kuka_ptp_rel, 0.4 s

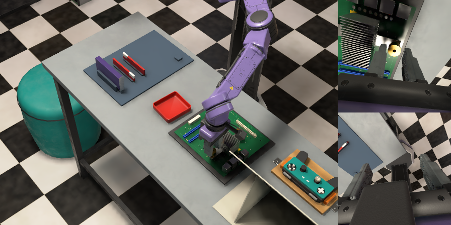R joints 146 -5 31 66 17 -99 61, 544 -40 333, 0 0 -100, 0 -100 0, 94. L joints 122 83 39 45 -45 -96 -71, 359 770 83, 0 -1 -100, 86 51 0, 32. Torso joints 768. Base. Camera 733 1596 1325, -17 -62 -76, -96 27 0

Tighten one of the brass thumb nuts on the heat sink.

R: PTP_REL {A1 -0.35, A2 -0.13, A3 -0.06, A4 -0.28, A5 -0.05, A6 0.05, A7 -0.06}
L: PTP_REL {A1 5.98, A2 19.91, A3 24.32, A4 22.73, A5 -13.17, A6 -26.26, A7 39.15}
SET_torso({t1 1.2})
